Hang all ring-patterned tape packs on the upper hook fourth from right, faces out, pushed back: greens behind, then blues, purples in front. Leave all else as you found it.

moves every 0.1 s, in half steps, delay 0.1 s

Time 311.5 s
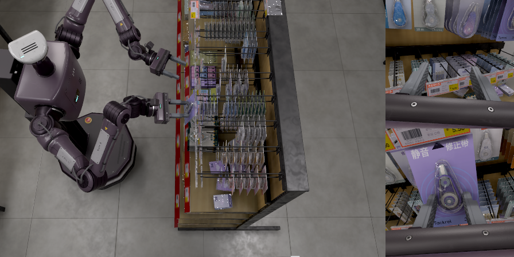C568 R505801393594532511507513401040e412819329 L497824448592503460460500408064e404781538

R507496500
R510506500
R513508500
R514508501
R512506501500500500500
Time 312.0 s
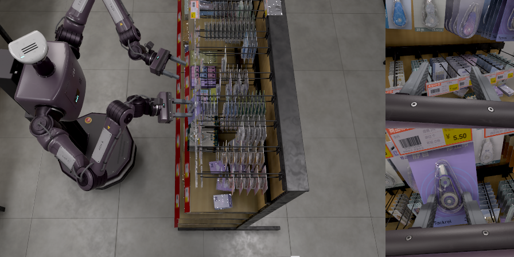C568 R508802392594532511508513401040e413819329 L498824448592503460460500408064e404781538

R504502501
L497498500
hold
hold
R503500502501502496500
R509500502500502490500
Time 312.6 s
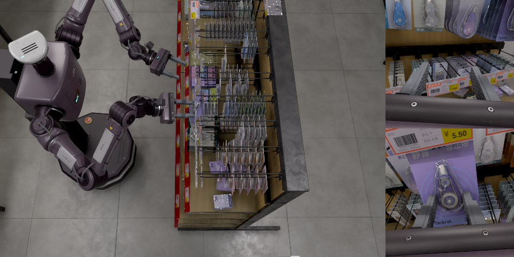C568 R510803393595530511507513401040e413820329 L497824448592503460460500408064e404781538

R513502502500502487500
R513502502501502488500
R513500502502502487500
R514500501502502487500
R516498499501504488500
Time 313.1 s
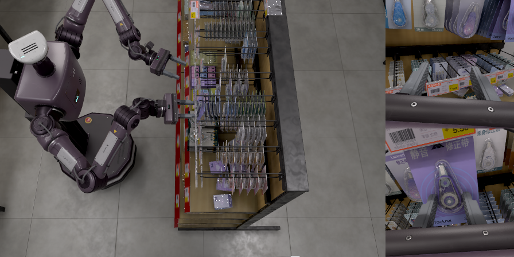C568 R515804393598518509506513401040e411825327 L498824448592503460460500408064e404781538

R517498500501504488500
R517498500501502488500
R514498501501502488524
R507498500500502493500
hold
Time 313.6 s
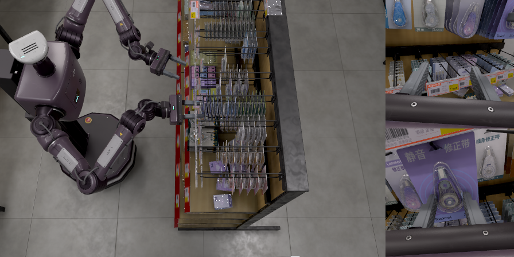C568 R519805393599510506505512401040e411827327 L497824448592503460460500408064e404781538

hold
hold
hold
R497498500500500497500
R497490500497502490500
